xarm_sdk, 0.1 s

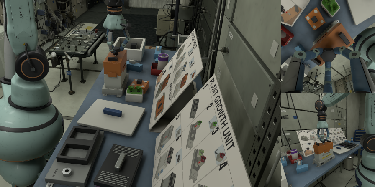R 303 -34 186, 0 0 -100, -94 34 0, 32, tips 0 -23 146, 21 12 145, -22 12 145. Base. Camera -132 -975 573, 45 74 -51, 87 -50 3
arm.set_servo_cartesian([303.1, -33.6, 186.0, -179.8, 0.1, -109.7])
arm.set_gripper_position(192)
arm.move_thumb(0.0, -23.4, 145.6)
arm.move_index(20.8, 11.7, 145.4)
arm.move_middle(-21.9, 12.1, 145.3)
base.move(0.0, 0.0, 0.0)

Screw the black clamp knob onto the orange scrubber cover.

arm.set_servo_cartesian([303.1, -33.6, 186.0, -179.8, 0.1, -116.2])
arm.set_gripper_position(103)
arm.move_thumb(0.0, -5.4, 137.6)
arm.move_index(-0.2, -0.3, 134.4)
arm.move_middle(1.1, -0.9, 133.2)
base.move(-0.1, -0.1, 0.0)
